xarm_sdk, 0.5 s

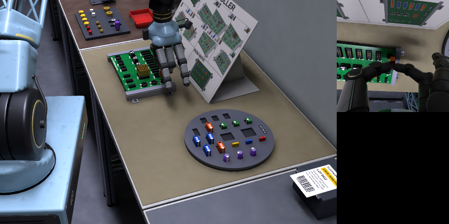R 371 611 80, 1 -5 -100, 38 -92 5, 6, tips 0 -16 158, 30 107 170, 0 13 160, -30 107 170. Camera 346 -684 919, 2 79 -62, 100 -3 0
arm.set_servo_cartesian([370.8, 610.6, 79.9, 177.2, 0.3, 22.2])
arm.set_gripper_position(31)
arm.move_thumb(0.0, -16.0, 158.1)
arm.move_index(30.3, 106.8, 169.8)
arm.move_middle(0.0, 12.9, 160.1)
arm.move_ring(-30.3, 107.4, 170.0)

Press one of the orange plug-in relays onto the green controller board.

arm.set_servo_cartesian([356.6, 654.1, 63.2, 177.6, 0.3, 17.8])
arm.set_gripper_position(0)
arm.move_thumb(0.0, -13.4, 156.3)
arm.move_index(30.3, 106.0, 170.6)
arm.move_middle(0.0, 9.2, 158.3)
arm.move_ring(-30.3, 105.5, 171.1)
